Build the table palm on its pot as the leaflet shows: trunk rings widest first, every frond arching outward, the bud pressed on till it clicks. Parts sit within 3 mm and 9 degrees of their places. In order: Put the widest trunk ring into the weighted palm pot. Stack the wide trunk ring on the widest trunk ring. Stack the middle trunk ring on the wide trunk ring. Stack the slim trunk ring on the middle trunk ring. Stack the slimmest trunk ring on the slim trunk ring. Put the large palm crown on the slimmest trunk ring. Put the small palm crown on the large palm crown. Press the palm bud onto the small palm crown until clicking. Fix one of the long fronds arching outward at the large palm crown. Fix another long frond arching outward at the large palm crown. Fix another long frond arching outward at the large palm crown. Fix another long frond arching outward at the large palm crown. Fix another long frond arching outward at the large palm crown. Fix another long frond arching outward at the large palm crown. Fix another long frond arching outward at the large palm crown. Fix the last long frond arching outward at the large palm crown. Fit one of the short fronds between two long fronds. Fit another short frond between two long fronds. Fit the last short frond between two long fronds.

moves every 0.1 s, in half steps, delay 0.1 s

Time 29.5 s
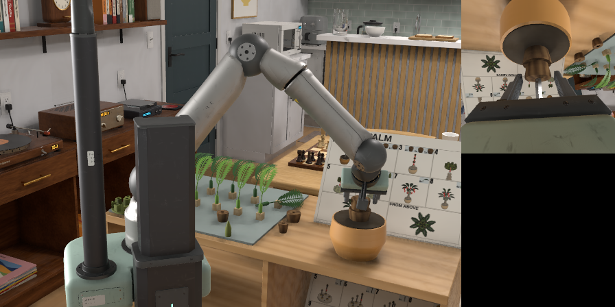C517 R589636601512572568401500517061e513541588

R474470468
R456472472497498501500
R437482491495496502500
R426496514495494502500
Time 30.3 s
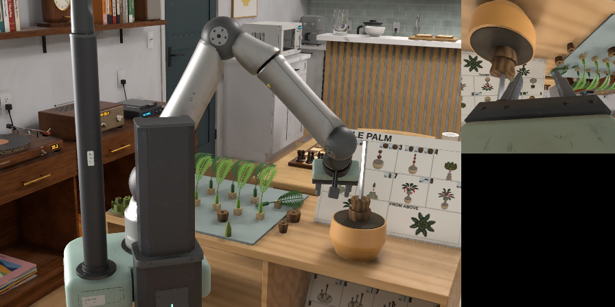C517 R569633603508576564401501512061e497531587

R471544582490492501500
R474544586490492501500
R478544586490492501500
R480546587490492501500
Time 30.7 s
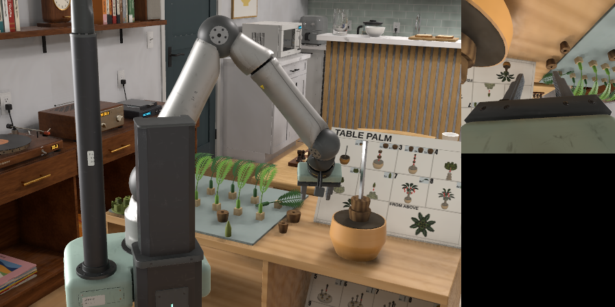C517 R562643622504581559400501506055e495532594

R482544588491492500500e513514539
R481542585491492500500e511516538
R479538580494494499500
R479534573496496500500
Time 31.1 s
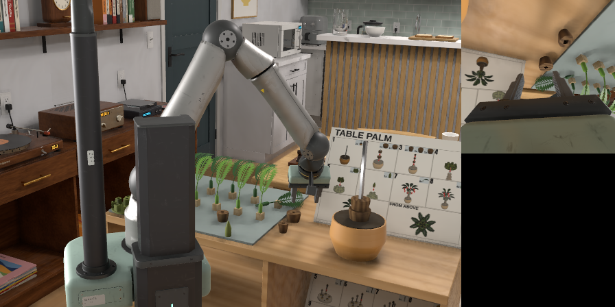C517 R557653641500585552400500499055e498535603

R479524555496498500500
R484514537498498499500
R490506518
R497502505
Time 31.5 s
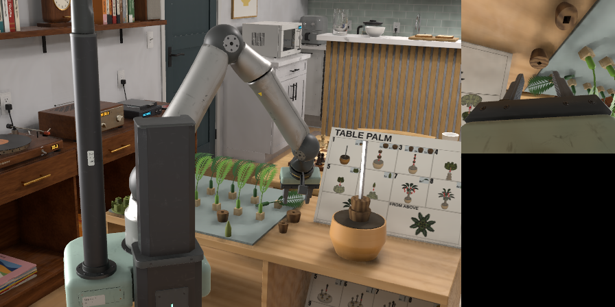C517 R553658654498587550400500497055e498538610

R500500500
hold
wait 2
R500514500
R498526499
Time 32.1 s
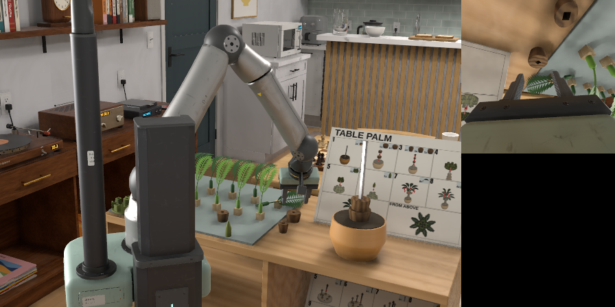C517 R553659655499587550400500497055e498538610

R498534499
R498534499
R501532498
R499524497
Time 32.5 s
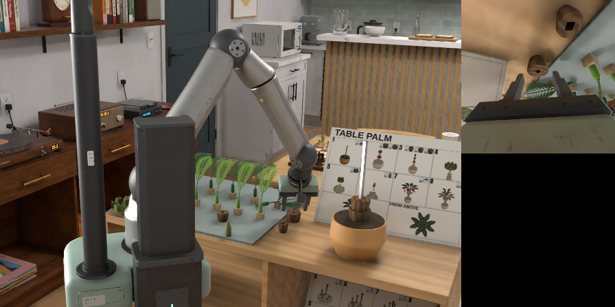C517 R552665654498587550400500496055e502541612

R498512499
R499504502
hold
hold
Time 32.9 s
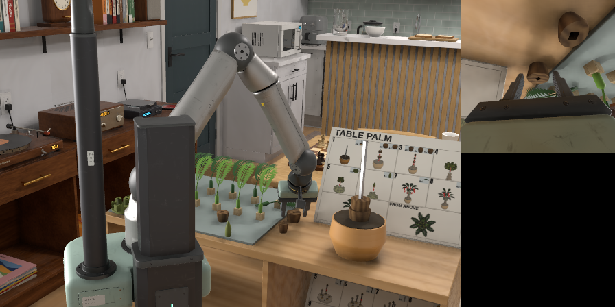C517 R552669654499587550400500496055e504543613

R500500500499500502460
R500500500499500502460
R500500500500500500460
R500500500500500500490
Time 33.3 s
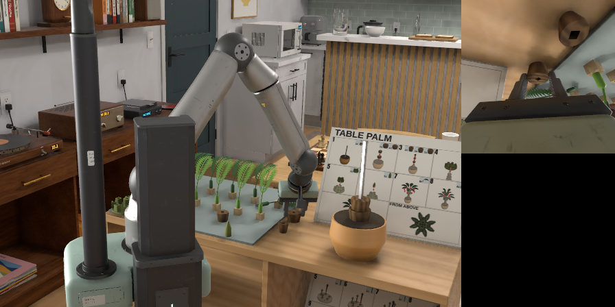C517 R552669654498587550400500497041e504543613

R500496500500500500490
R500480500500498500490
R502458496
R507434492
R510416485
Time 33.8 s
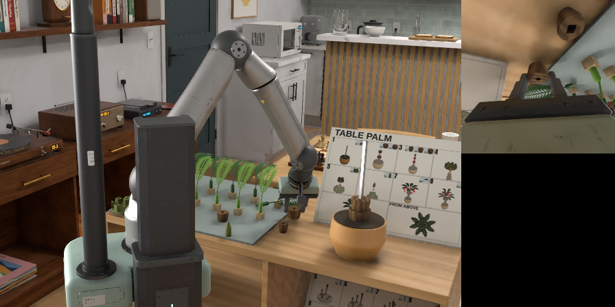C517 R552664654498587550400500496041e501541612

R516406479500498500500
R521404475500496500500
R525408470500496500500
R529410468500496500500
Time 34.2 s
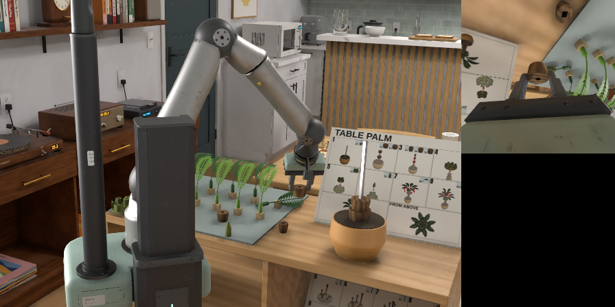C517 R556644650497587550400500495041e492533605

R532412463500494500500
R535416457
R536420451500496500500
R537422449500496500500
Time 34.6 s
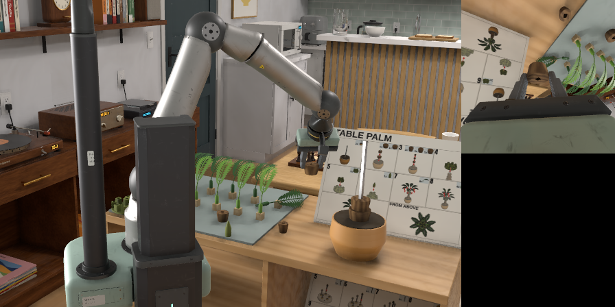C517 R563625641496587550400500491041e487530598

R538424448500494500500
R538426443
R538432439499496502500
R537434436500496500500
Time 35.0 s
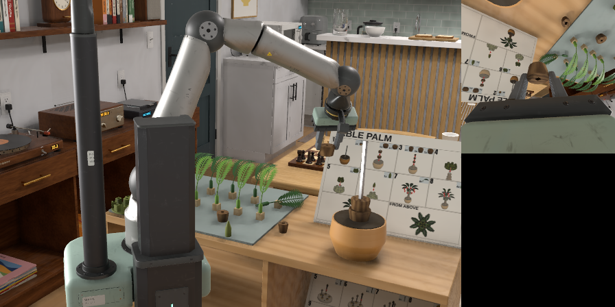C517 R571607629494587549401500488041e488529595

R539438433500496500500
R538442427502496501500
R538450423502496501500
R537456420500496500500
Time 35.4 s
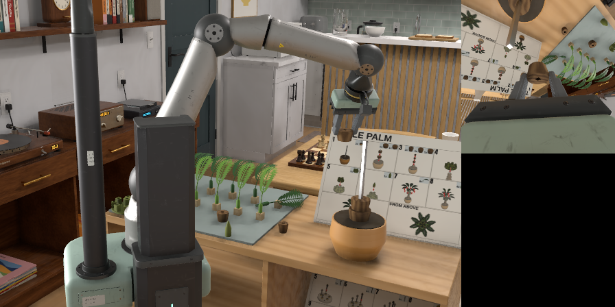C517 R579593614492587549401500485041e494531592

R536470422
R535486428500498500500
R530500446
R521508466
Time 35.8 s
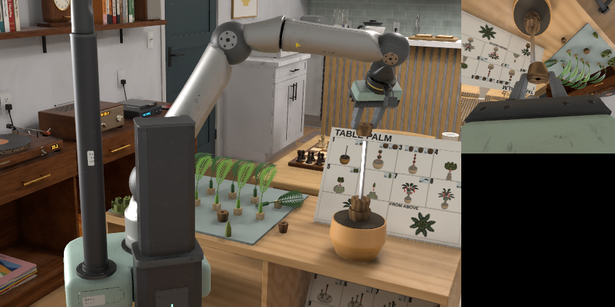C517 R587586597491587549402500483041e504535588

R510508485
R505504496
hold
hold
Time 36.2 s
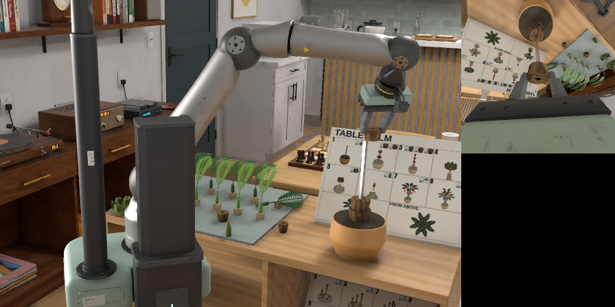C517 R590587592491587549402500482041e508538587

R495502522
R490504543
R490508543
R493510530
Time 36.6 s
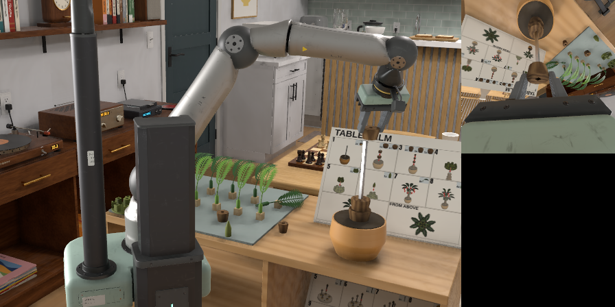C517 R589588597491587549402500482041e506537588

R496512516
R499516506
R501518498
R501522498
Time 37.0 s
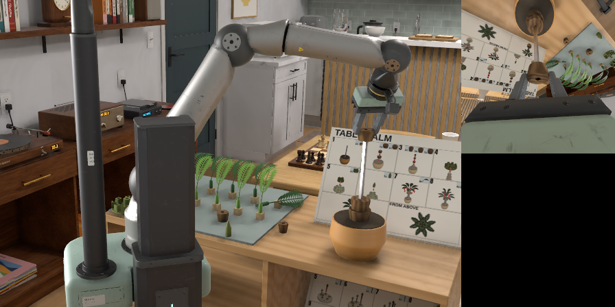C517 R588591601491587549402500482041e505536590

R500538500
R500556500
R500572500
R500582500
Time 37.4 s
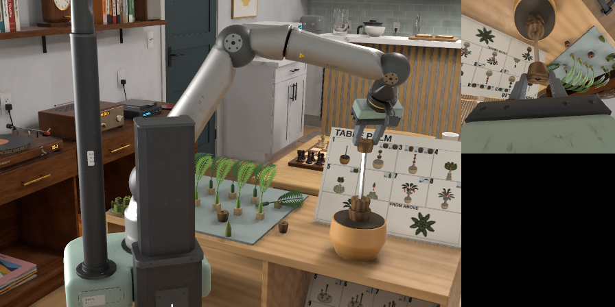C517 R588599601491587549402500482041e506537591

R500586500
R500586500
R500578500
R500568500
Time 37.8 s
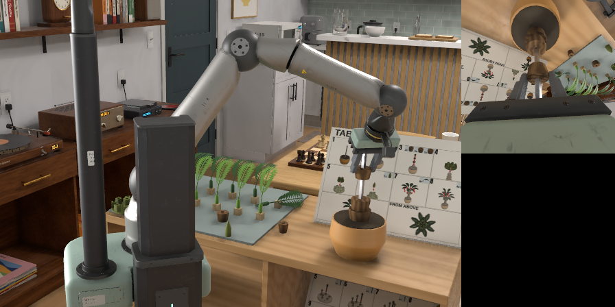C517 R588618601491587549402500482041e510540592

R500548500
R500530500
R500514500
hold
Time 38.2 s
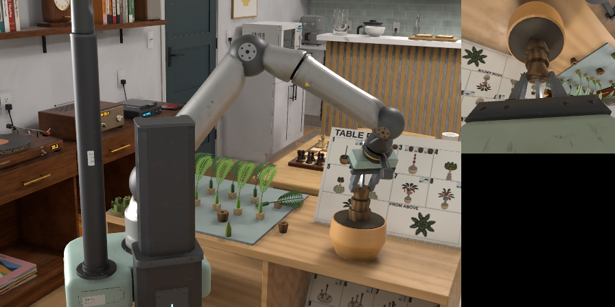C517 R588629601491587549402500482041e513542593

hold
R500500500500500500514
R500500500500500500512
hold
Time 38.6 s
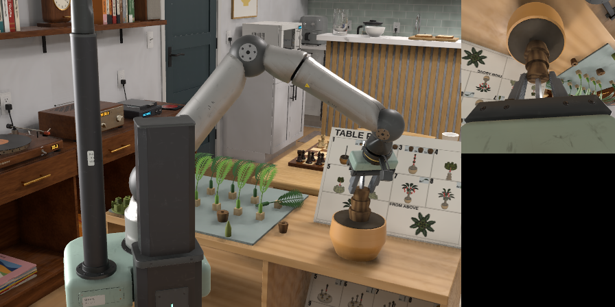C517 R588630601491587549402500482055e514543593

hold
R501492494
R501476482
R490464467500498500500
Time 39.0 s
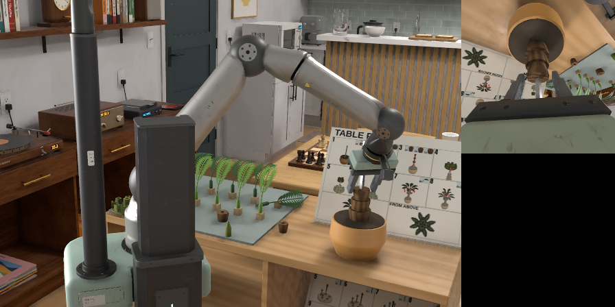C517 R588629600491587549402500482053e513542593

R473464453500496500500
R448478458500488500500
R425498479500476500500
R414514503500468500500
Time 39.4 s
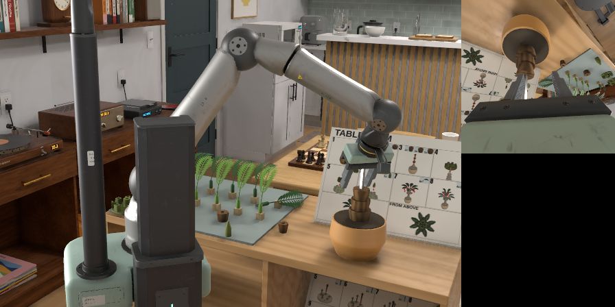C517 R580623591488587548403500476053e509538590

R417524523500464500500
R424528534499462502500
R429530539499462502500
R435530540500462500496e480490503
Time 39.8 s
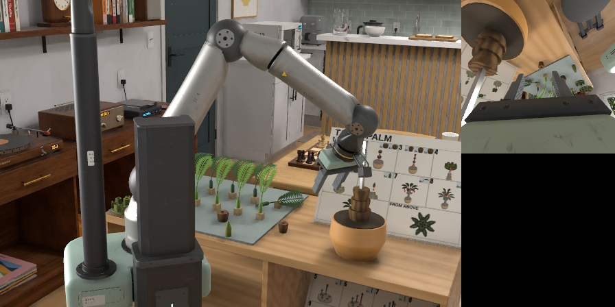C517 R562628597475587543413500450053e500534590

R438528539500462500500
R439530542499462502500
R438532546500462500500
R434534550500462500500
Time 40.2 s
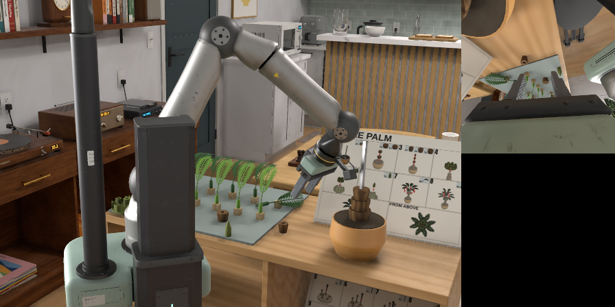C517 R548635606464587534432500427049e496532592

R429536555500464500500
R425538562500470500500
R424538563500482500500
R424538568500492500500
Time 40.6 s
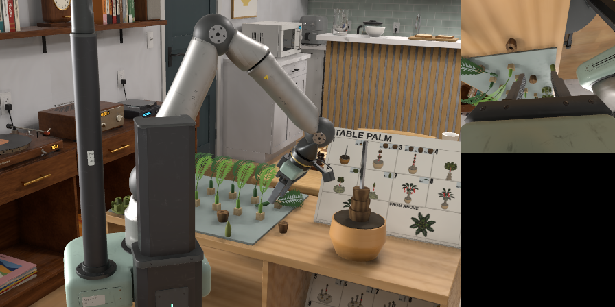C517 R532643619457587524452500413049e492531596

R426536569
R426536569
R424536568
R425532566
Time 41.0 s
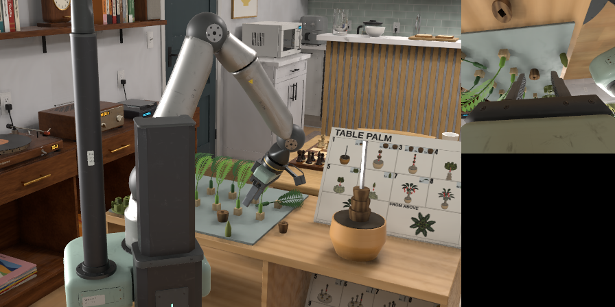C517 R515651634456587523453500412049e488530601

R427528563
R436520550
R450510534
R470502518
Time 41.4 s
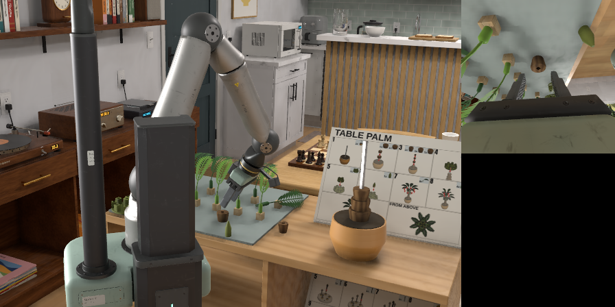C517 R500657646456587523453500412049e484531606

R490498506
hold
R500500500
hold
R500508500
